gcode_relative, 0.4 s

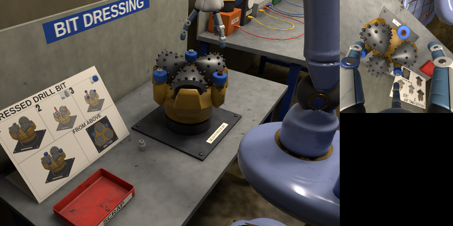R 441 -136 398, 0 0 -100, 0 100 0, 142, tips 0 -82 147, 71 41 147, -71 41 147. Base. Camera 65 784 758, 41 -72 -56, -87 -49 0

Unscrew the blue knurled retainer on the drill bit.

G91 G1 X-25.1 Y0.4 Z-20.5 A-0.1 B-0.1 C-43.1 S121.3
M100 (thumb) 0.0 14.0 0.2
M100 (index) -11.9 -6.6 0.3
M100 (middle) 11.9 -6.5 0.3
M100 (base) -0.2 -0.4 0.0
